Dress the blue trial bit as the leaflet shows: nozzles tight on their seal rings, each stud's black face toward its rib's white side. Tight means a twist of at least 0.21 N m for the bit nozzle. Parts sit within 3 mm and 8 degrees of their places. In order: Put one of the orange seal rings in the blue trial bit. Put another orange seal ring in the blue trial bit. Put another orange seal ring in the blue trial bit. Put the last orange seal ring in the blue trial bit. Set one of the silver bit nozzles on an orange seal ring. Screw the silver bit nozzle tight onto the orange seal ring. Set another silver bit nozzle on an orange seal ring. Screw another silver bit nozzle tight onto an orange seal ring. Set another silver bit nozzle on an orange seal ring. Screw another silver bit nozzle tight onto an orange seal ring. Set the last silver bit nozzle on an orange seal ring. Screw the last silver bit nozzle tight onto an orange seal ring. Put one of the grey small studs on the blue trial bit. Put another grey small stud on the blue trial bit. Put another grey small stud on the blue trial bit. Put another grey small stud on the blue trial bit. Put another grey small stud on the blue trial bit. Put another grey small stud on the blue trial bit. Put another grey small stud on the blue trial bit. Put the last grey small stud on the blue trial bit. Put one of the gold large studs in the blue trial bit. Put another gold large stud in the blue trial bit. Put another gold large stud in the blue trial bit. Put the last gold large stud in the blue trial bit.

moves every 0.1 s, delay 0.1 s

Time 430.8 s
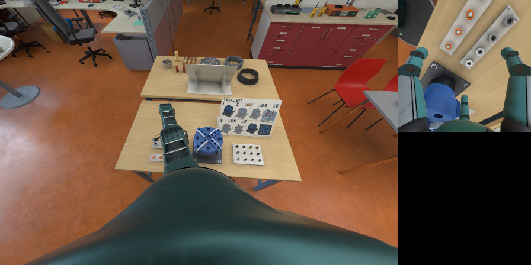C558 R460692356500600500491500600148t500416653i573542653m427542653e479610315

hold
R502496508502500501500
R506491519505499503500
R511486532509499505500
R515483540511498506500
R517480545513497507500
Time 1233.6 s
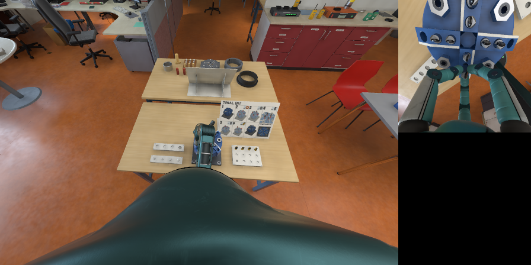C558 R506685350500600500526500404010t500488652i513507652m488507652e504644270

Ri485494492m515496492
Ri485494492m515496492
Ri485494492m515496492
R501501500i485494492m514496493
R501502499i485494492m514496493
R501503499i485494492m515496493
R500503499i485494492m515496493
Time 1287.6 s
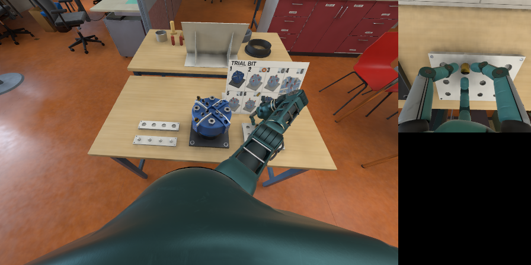C558 R587655362500600499585500447029t500477653i520511652m481511652e556596305

R501505500
R500504500
hold
R500502501
hold
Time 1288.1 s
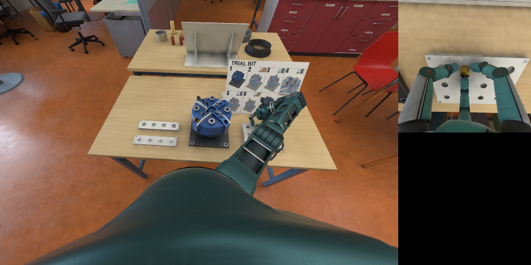C558 R587657362500600500585500447029t500477653i520511652m481511652e556595305

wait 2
Rt500503500i498499500m502499500
Rt500505500i496498500m504498500
Rt500505500i496498500
Rt500505500i496497500m504498500
Rt500505500i496497500m504498500
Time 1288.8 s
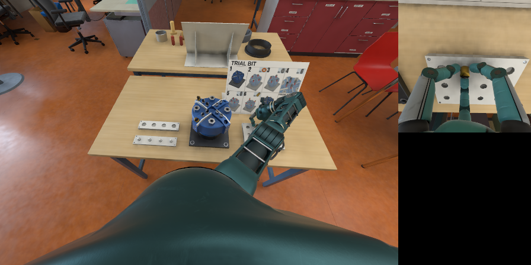C558 R587657362500600500585500447020t500482653i516509652m484509652e556595306

Rt500505500i496497500m504498500
Rt500501500i499499500m501500500
Rt500505498i494496497m506497497
Rt500509495i489494493m511494494
Rt500512494i486492492m514492492
Rt500511494
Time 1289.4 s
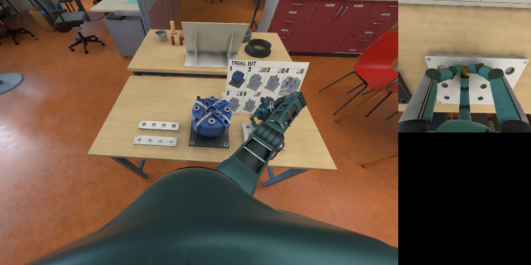C558 R587657362500600500585500447014t500486653i514508652m486508652e556595305

R500498500
R500492500e499497499
R500484500e499488500
R500477500e500481500
R500473500e500479500
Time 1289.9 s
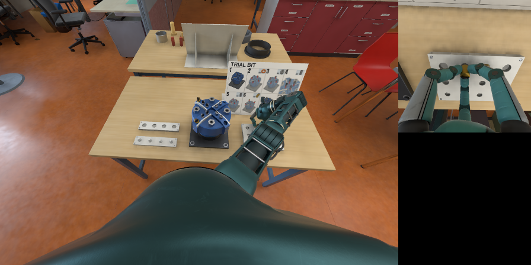C558 R587656362500600500585500447014t500486652i514508652m486508652e556595305

R499475500e499481500
R499478500e499480500
R500480500e500479500
R500481500e500480500
R500479500e500481500
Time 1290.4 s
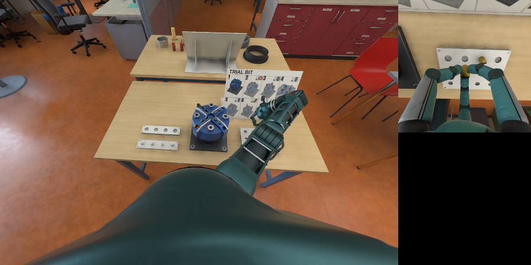C558 R587655362500600500585500447014t500486652i514508652m486508652e556595305

R500480499e500481500
R500481500e500480500
R500481500e500480500
R500481500e500480500
R500484500e500480500
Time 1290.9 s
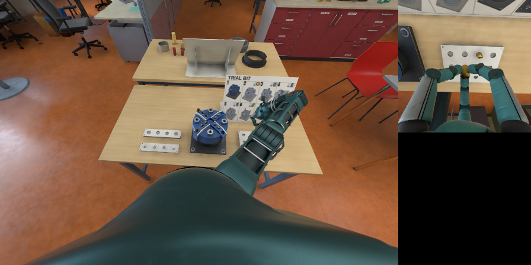C558 R587655362500600500585500447014t500486652i514508652m486508652e556595305

Re500485500
hold
hold
R500499500
hold
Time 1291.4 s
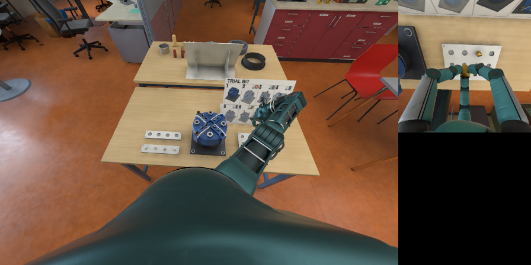C558 R587657362500600500585500447014t500486652i514508652m486508652e556595305

hold
R499499502501496498500
R499499505502492497500
R498499508503488495500
R498499510504485494500
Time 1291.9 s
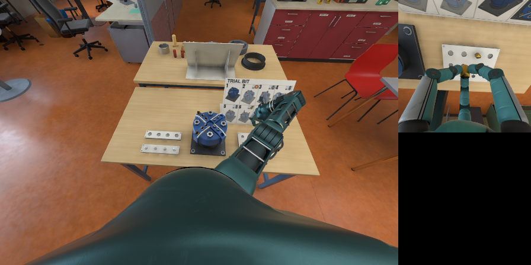C558 R587656364504600502589498455014t500486652i514508652m486508652e555594306

R497500510505483493500
R498499511505482493500
R498499510505482493500
R498497510505482493500
R498499509504483494500
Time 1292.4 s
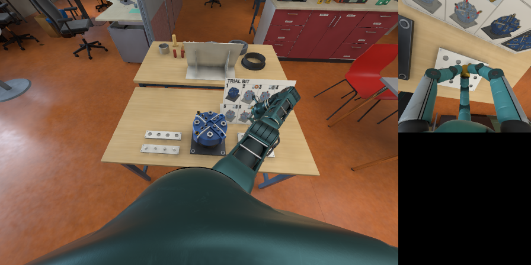C558 R586656369514598514598489484014t500486652i514508652m486508652e553595309

R499498510504483494500
R498497510504482494500
R497498510504482494500
R497497510505482495500
R498497510505482495500
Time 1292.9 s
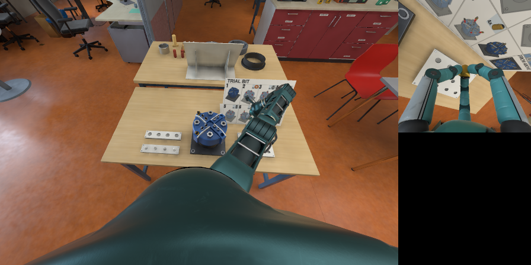C558 R585656374517595525597479511014t500486652i514508652m486508652e551593311

R498497510504482495500
R497498510504482495500
R495497509504482495500
R495496508504482495500
R495496508504482495500
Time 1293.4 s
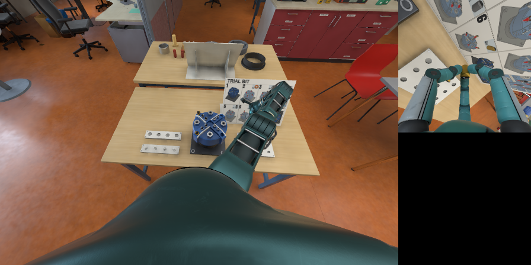C558 R583654380515591539585468542014t500486652i514508652m486508652e550591313

R495496507504482495500
R494495507504482495500
R494495506504482496500
R494495507503482496500
R494495506503482496500
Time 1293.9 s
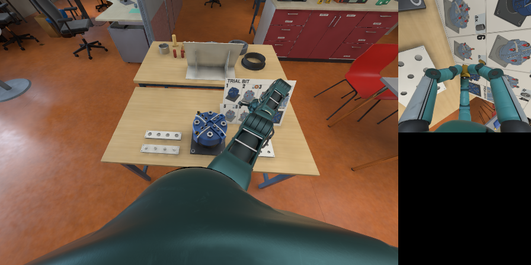C558 R580652384508587548565459564014t500486652i514508652m486508652e549590314

R494494506503481495500
R494495504503481495500
R493494505503482496500t500509496i486493493m514493492
R493495504503482496500i486493493m514493492
R493495504503481496500i486493492m514493492
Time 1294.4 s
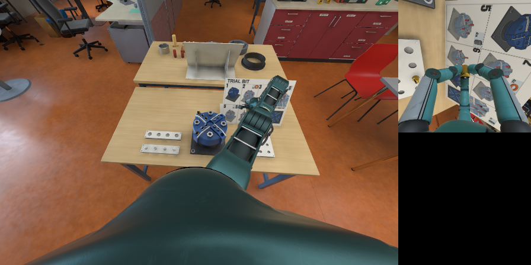C558 R577649387498584554541452577014t500486652i514508652m487508652e548589315

R492495503503481496500i486493492m514493492
R492493503503482496500i486493492m514493492
R492494503502482496500t500510495i486494492m514493492
R493494503502481496500i486494492m514493492
R492493503502481496500i486494492m514493492
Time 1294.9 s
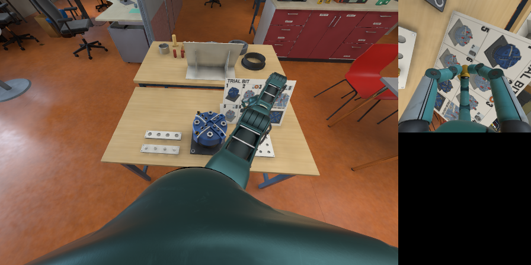C558 R573646389484582555506446584013t500486652i513508652m487508652e546588317

R492493502501481496500i486494493m514493492
R490493502501482496500
R490493501501481496500
R491494501501481496500
R492493501501481496500
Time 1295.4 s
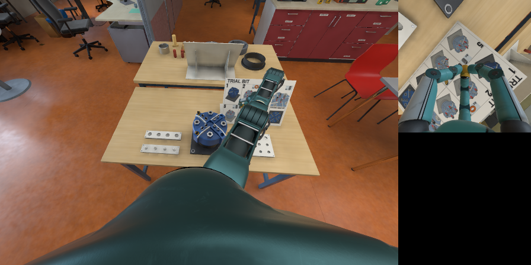C558 R568643389472583549475445579014t500486652i514508652m487508652e544585319

R491493500500482496500
R491494499500482496500
R490494499500481497500
R490494498500481497500
R490493497499481496500
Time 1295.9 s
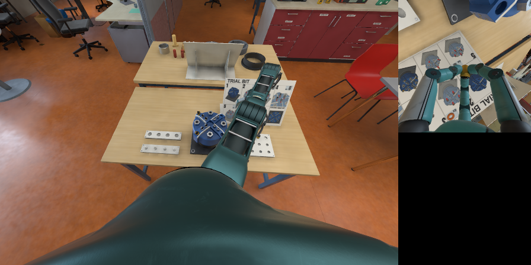C558 R563640389463585538447447566013t500486652i514508652m487508652e542584321

R490494497499481496500
R489494498499481497500
R489494498498481497500
R489494498498482497500
R489494497498482497500
